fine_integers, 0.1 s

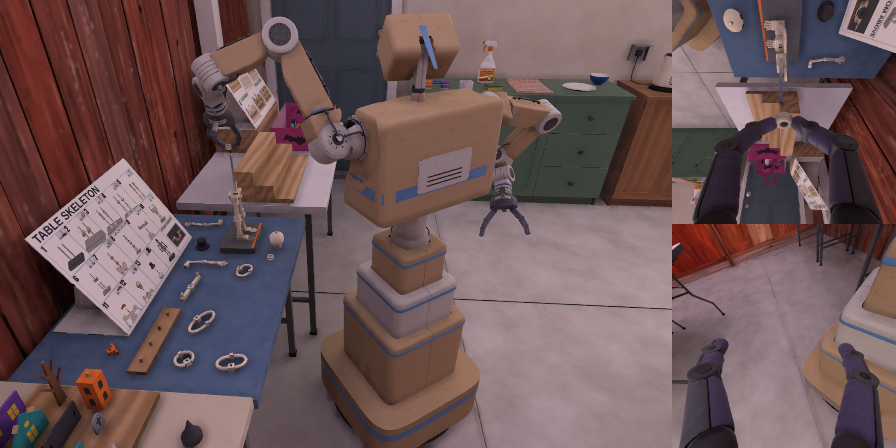R -113 -325 54, -65 56 -51, 74 62 -26, 126, tips 0 -74 146, 0 74 147. L 384 449 364, 37 -23 -90, 52 85 0, 15, tips 0 16 145, 0 -15 146. Base. Camera -928 819 881, 74 -43 -53, -51 -86 -1
-11260,-32481,5381,-10322,-18459,-2435,12610,0,-7439,14612,0,7370,14671,38399,44927,36357,7370,26040,-1728,1507,0,1617,14536,0,-1550,14591,0,0,0

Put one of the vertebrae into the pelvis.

-11288,-32493,5366,-10320,-18455,-2444,12610,0,-7436,14613,0,7360,14675,37927,44670,35957,7404,26078,-1794,14,0,1117,14436,0,-650,14291,-1,2,4
